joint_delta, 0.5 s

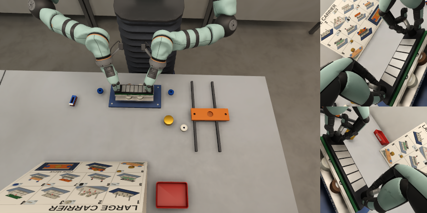R joints 30 42 -50 112 46 -79 67, 427 -128 91, 0 0 -100, 94 34 0, 5, tips 13 26 104, 13 52 105, 5 36 63. L joints 36 23 -54 103 42 -89 74, 429 12 90, 0 0 -100, -94 35 0, 6, tips 13 -25 104, 13 -50 106, 5 -37 60. Torso joints 398. Base. Camera 814 41 792, -39 2 -92, -1 100 3

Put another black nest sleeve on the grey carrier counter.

R532521525553573425534495t501506498i501496499m500500495 L532510531558580403537494t500494499i501506498m500500496 T499 B500500500
